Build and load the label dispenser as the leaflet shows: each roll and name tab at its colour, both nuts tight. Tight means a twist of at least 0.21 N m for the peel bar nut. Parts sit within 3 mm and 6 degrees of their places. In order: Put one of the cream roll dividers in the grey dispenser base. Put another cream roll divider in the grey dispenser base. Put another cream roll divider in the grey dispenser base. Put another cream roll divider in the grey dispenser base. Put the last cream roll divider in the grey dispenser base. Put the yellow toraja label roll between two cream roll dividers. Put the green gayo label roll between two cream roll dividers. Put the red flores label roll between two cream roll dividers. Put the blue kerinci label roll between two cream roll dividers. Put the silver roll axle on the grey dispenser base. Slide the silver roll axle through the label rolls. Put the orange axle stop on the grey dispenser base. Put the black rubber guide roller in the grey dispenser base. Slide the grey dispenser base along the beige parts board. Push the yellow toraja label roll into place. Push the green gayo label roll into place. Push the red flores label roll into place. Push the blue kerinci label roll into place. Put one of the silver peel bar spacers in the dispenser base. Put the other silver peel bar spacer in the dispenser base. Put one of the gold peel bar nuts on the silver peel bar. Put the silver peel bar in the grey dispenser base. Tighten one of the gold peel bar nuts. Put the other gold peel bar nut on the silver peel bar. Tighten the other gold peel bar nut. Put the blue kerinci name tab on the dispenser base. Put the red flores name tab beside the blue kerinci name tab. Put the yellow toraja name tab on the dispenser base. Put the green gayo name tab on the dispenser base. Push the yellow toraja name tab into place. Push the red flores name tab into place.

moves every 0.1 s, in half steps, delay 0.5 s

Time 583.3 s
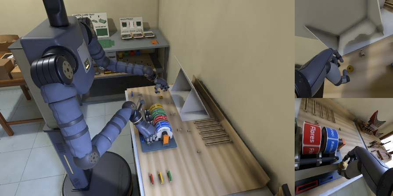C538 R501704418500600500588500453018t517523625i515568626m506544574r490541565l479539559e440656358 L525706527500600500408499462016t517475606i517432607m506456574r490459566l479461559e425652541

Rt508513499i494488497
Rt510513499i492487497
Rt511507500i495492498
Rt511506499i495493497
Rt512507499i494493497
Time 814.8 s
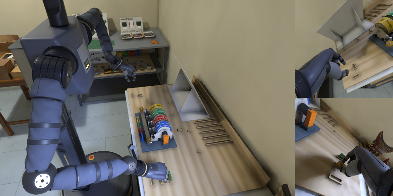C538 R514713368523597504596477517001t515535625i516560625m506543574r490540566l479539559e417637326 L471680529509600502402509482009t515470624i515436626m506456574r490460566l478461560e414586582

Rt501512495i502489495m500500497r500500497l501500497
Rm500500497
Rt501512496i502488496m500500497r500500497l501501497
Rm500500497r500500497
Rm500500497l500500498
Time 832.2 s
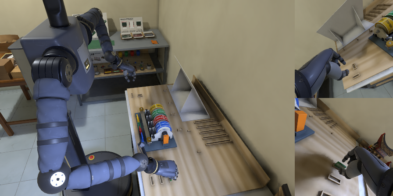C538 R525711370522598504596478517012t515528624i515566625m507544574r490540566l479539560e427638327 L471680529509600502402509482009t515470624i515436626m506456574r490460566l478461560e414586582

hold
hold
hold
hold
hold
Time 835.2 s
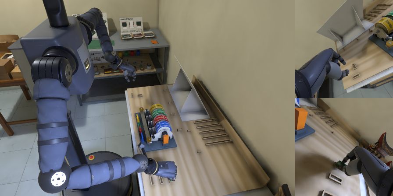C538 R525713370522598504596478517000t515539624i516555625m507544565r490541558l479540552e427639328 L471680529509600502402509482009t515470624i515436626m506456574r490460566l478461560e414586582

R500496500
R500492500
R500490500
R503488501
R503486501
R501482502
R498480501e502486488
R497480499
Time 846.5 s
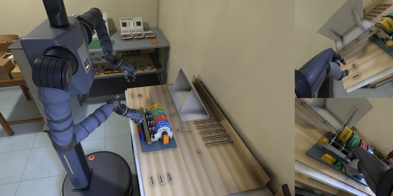C538 R486709453518598501597482514000t515539624i516555625m507545563r490543556l478541551e409663381 L471680529509600502402509482009t515470624i515436626m506456574r490460566l478461560e414586582

Ri499506500m499499506r500499505l501499504
Rm498500507r500498506l502498505
Rm499500506r499499506l501499505 Li499500500
Ri499503501m499500506r499499505l501499504
hold
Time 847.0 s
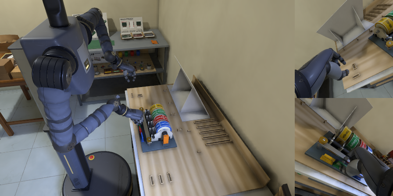C538 R486709453518598500597482514001t515535624i516557625m508545563r490543556l478541551e409663381 L471680528509600502402509482010t515470624i516436626m506456575r491460566l478461560e414586582

Rr500500502
R500504504i499503501m500501502l500500501
R500502504
R502500504
R501496502
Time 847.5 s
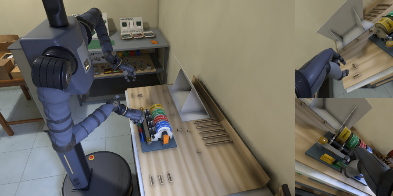C538 R486709453519598501597481514004t515532624i516560624m507543572r490540565l478539558e409663381 L471680528509600502402509482010t515470624i515436626m506456575r491460566l478461560e414586582

R501492502
R501488502
R501484502
R500482500
R499482498
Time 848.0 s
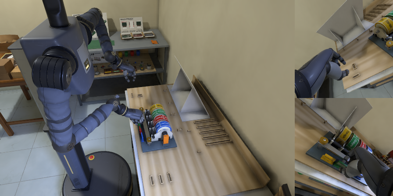C538 R486709453518598501597482514005t515532624i516560625m507544574r490540566l478539560e409663381 L471680529509600502402509482010t515470624i515436626m506456575r491460566l478461560e414586582

R499486498
hold
R500498500
hold
hold
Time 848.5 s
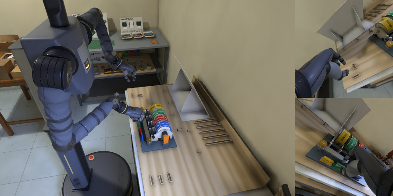C538 R486705454518598501597482514006t515532624i515562625m507544574r490540566l478539560e409663382 L471680529509600502402509482010t515470624i515436626m506456575r491460566l478461560e414586582

R498498505502498499500t500499500i500501500
R496498512503498497500
R495496526503498497500
R494494537503496497500
R493496542502496495500
R494500539
R495504530
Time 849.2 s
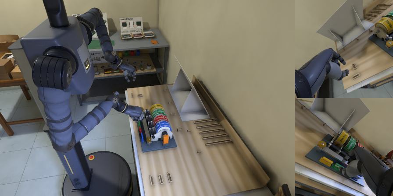C538 R486703454518598501597482515006t515532624i515563625m507544574r490540566l478539560e408663382 L471680529509600502402509482010t515470624i515436626m506456575r491460566l478461560e414586582

R496508521e506500510
R498508512
R500506504
hold
hold
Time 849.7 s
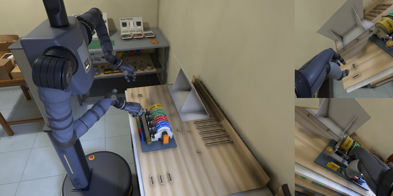C538 R484703463522598503596478517007t515531624i515563625m507544574r490540566l478539560e408663388 L471680529509600502402509482010t515470624i515436626m506456575r491460566l478461560e414586582

hold
hold
hold
Rt500502500i500498500
R499502498t501507498i501493498m500500498r500500498l501500499
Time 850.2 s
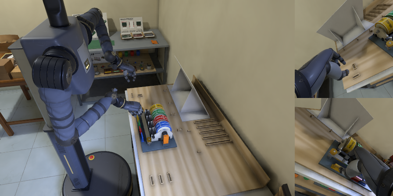C538 R484704466522598504596478516007t515531624i515563625m507544574r490540566l478539560e409663390 L471680529509600502402509482010t515470624i515436626m506456575r491460566l478461560e414586582

R498504501t500502500i500498500m499500500r500500499l501500500
R496504502t500499500r500500501
R496504502m500500501r500500501
R500508500
R502510499i500501500
R502508499
R500506500
R500508500
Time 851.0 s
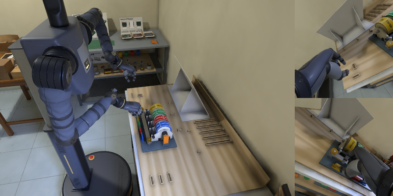C538 R483705466522598504596478516004t515533624i516560625m506544574r490540566l479539559e409663390 L471680529509600502402509482010t515470624i515436626m506456575r491460566l478461560e414586582

R498508501
hold
R498504501
hold
hold
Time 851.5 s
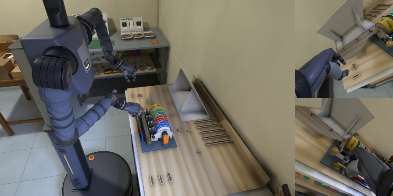C538 R483707466522598504596478517005t515532624i516561625m506544574r490540566l479539560e409663390 L471680529509600502402509482010t515470624i515436626m506456575r491460566l478461560e414586582

hold
hold
hold
Rt500504500i501496500
hold
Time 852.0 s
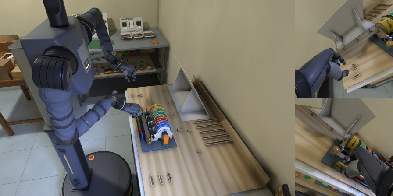C538 R483708466522598504596478516005t515532624i516561625m506544574r490540566l479539560e409663390 L471680529509600502402509482010t515470624i515436626m506456575r491460566l478461560e414586582

Ri500495500
Rt500503500i500495500
Rt500503500i500495500
hold
Rt500501500
Rt500504498i501493497m500500498r500500498l500501498
Rm500500497r500500497l500500497
Rt500506499i501493498m500500497r500500497
